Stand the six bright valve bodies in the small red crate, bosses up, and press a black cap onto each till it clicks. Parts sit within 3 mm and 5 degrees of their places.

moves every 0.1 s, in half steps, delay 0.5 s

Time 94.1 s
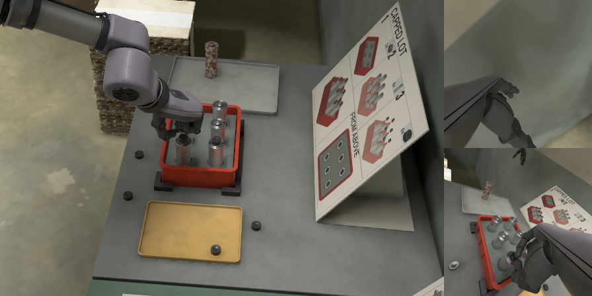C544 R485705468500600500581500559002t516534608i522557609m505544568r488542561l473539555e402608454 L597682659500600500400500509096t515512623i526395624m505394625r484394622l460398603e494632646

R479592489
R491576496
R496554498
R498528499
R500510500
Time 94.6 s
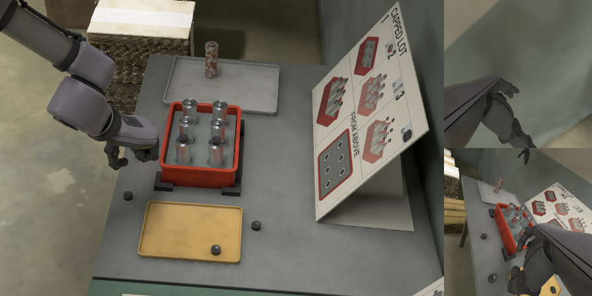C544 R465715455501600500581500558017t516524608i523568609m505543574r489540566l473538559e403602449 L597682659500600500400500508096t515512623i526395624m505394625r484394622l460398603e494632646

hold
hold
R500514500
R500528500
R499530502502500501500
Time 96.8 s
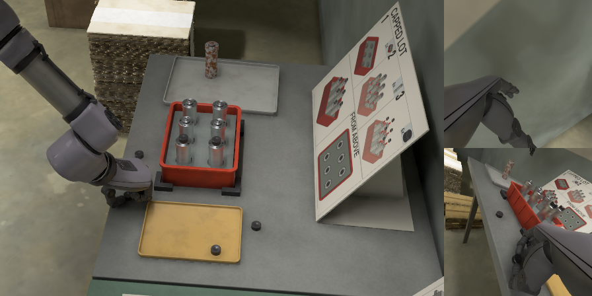C544 R463736454500600501581500559009t516529608i522561609m505543574r489540566l473538559e409619461 L597682659500600500400500508096t515512623i526395624m505394625r484394622l460398603e494632646

Rm500500497r500500497l500500498
Rm500500497r500500497l500500498
R500500500m500500497l500501498
R500490500m500500497r500501497l500501498
R500476500
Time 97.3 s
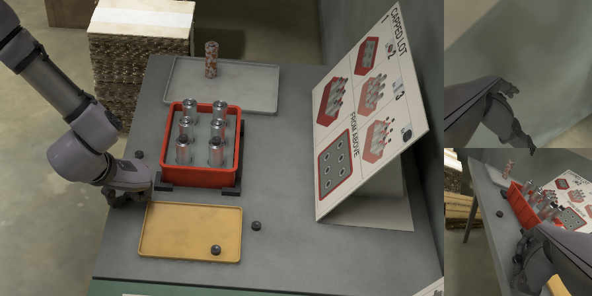C544 R463736454500600500581500559007t515530607i522560608m505544570r489540562l473538557e409620461 L597682659500600500400500508096t515512623i526395624m505394625r484394622l460398603e494632646

R502450501t502506498m500501498l500501498
R505426504m500501498r500501499
R516404518499508502500
R525398533499518502500
R531420544501530498500r500502499l500501499
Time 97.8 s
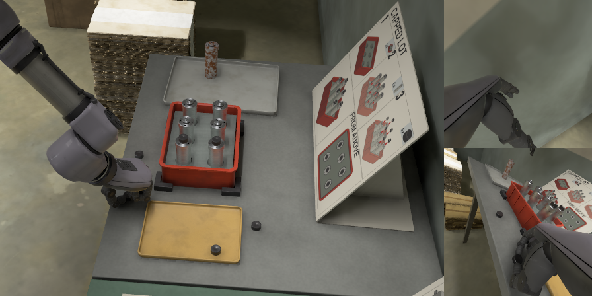C544 R463736454500600500581500559006t515530608i522559609m505544565r489540558l473539553e409619460 L597682659500600500400500508096t515512623i526395624m505394625r484394622l460398603e494632646

R534450543501538498500
R535470541501542498500
R537476542499548497500
R540486548499558497500
R546494555499564497500
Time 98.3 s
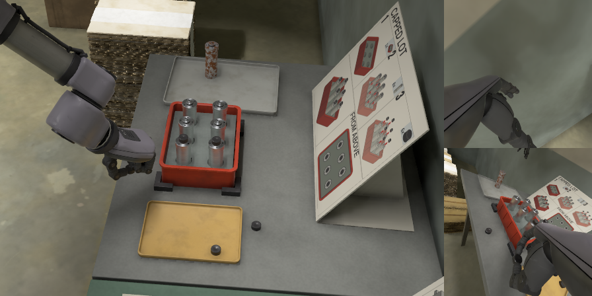C544 R465716457498600500584502554007t515530608i522560609m505545563r488542556l472540551e401602450 L597682659500600500400500509096t515512623i526395624m505394625r484394622l460398603e494631646

R554498562498572499500
R557502566498572499500
R558506568498564499500
R552510561498548499500
R533514540498526499500
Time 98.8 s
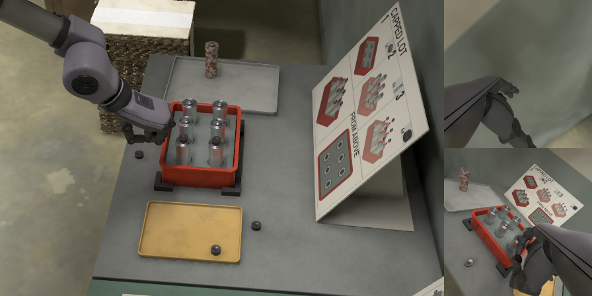C544 R474707467499600501598501518007t515530608i522560609m505545563r488543555l472541551e389608468 L597682659500600500400500508096t515512623i526395624m505394625r484394622l460398603e494632646

R513516516
hold
hold
hold
R502502501
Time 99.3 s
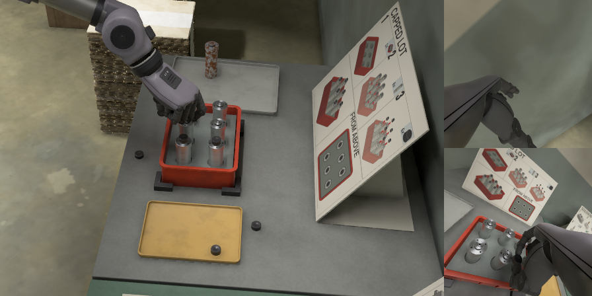C544 R489708484500600500592500461007t515530608i522560609m505545563r488543555l472541551e395629512 L597681660500600500400500508096t515512623i526395624m505394625r484394622l460398603e494632646

R501504503
R501504503
R499504502
R500506500
R500508500
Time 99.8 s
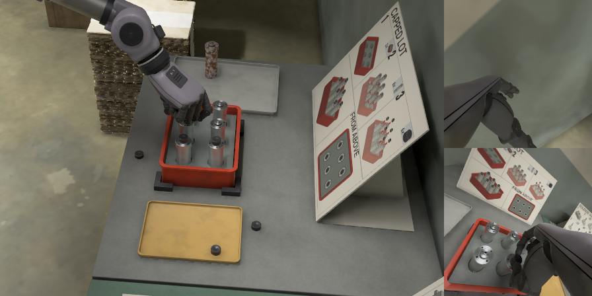C544 R490710485500600500591500460007t515530608i522560609m505545563r488543555l472541551e396629513 L597682659500600500400500508096t515512623i526395624m505394625r484394622l460398603e494632646

R500510500
R500510500
hold
hold
R499500502
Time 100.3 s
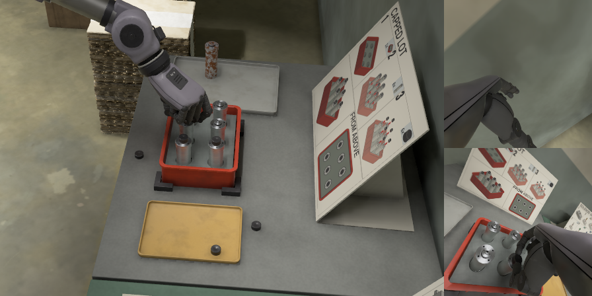C544 R490711486500600500591500460007t515530608i522560609m505545563r488543555l472541551e397630513 L597682659500600500400500508096t515512623i526395624m505394625r484394622l460398603e494632646

R497494501
R497494501
R500496500
hold
hold
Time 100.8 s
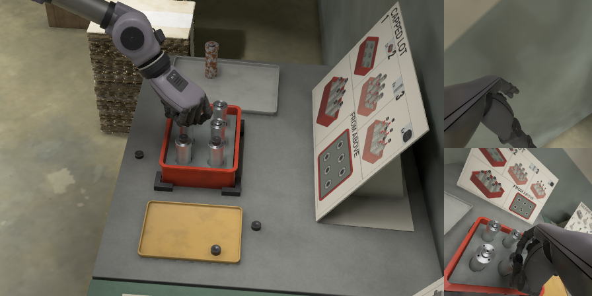C544 R490712486500600500591500460007t515530607i522559608m505545563r488543555l472541551e397630513 L597682659500600500400500508096t515512623i526395624m505394625r484394622l460398603e494632646

R500498500500502500500t501504499i500495498
R500498500500504500500t500501499i500498499
R500498500500506500500t500499500i500501500
R500496500
R498486499t500499500i500501500
R492472499500502500500i500501500
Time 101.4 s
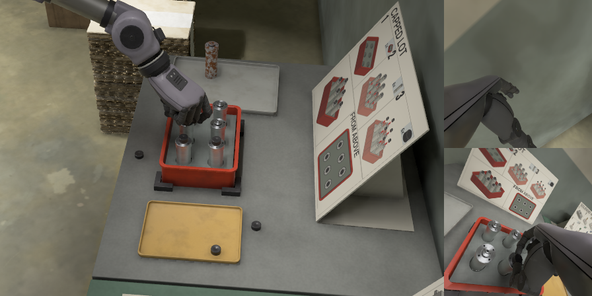C544 R490712486500600500591500460007t516531608i522560609m505545563r488543555l472541551e397630513 L597682659500600500400500508096t515512623i526395624m505394625r484394622l460398603e494632646

R468466497500512500500t500497500i500503500
R439470496500524500500t500494501i500507500m500499505r500498504l500498503
R416488492500540500500t500496501m500500506r500497506l501497505
R404508490500554500500t500498500m500500506r500498507l501498506
R416542492500560500500m500500506r500499506l500499505
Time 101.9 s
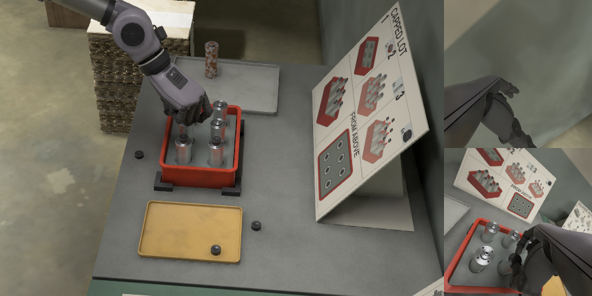C544 R490710486500600500590500457009t515529608i522561610m505545563r488543555l472541551e396629514 L597682659500600500400500508096t515512623i526395624m505394625r484394622l460398603e494632646

R435570494500560500500m500499505r500499505l500500504
R458594497500552500500m500499504
R478596499500538500500m500500502
R492580499500522500500
R498554499
